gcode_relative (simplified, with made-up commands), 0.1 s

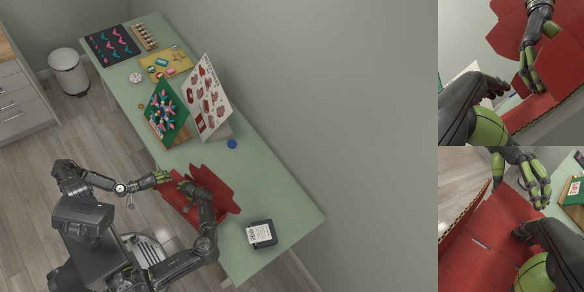R 463 59 867, 1 -1 -100, -21 98 -1, 96, tips 15 -12 123, 22 106 124, 5 106 124, -13 107 122, -28 105 102. L 402 181 860, 74 -20 -64, -62 16 -77, 96, tips 15 13 122, 21 -106 124, 4 -106 125, -12 -107 121, -28 -104 102. Base. Camera 171 -390 2444, 34 33 -88, 82 -57 10

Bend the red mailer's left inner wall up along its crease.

T1 G91 G1 X-0.5 Y0.1 Z-0.5
T2 G91 G1 X0.8 Y-1.9 Z0.5 A-0.1 B0.0 C0.6 S96.0
